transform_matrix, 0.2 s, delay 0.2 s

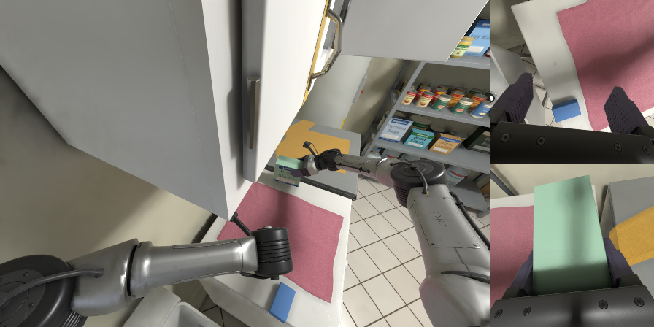R 577 -609 137, 69 43 -59, 53 -85 0, 69. L 378 -179 257, 43 -8 -90, -3 -100 8, 94. Base. Head -36 44. Camera 226 -49 762, 58 -43 -70, -59 -81 0
right matrix: 0.501 0.528 0.686 0.577 0.314 -0.849 0.425 -0.609 0.807 0.002 -0.591 0.137; gripper: 0.069
left matrix: 0.901 -0.029 0.432 0.378 0.008 -0.996 -0.083 -0.179 0.433 0.079 -0.898 0.257; gripper: 0.094
base: 0.000 0.000 0.000
head: -0.634 0.770

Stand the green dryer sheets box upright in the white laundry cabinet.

right matrix: 0.503 0.509 0.698 0.529 0.299 -0.860 0.413 -0.612 0.811 0.001 -0.585 0.216; gripper: 0.063
left matrix: 0.901 -0.029 0.432 0.378 0.008 -0.997 -0.083 -0.179 0.433 0.078 -0.898 0.256
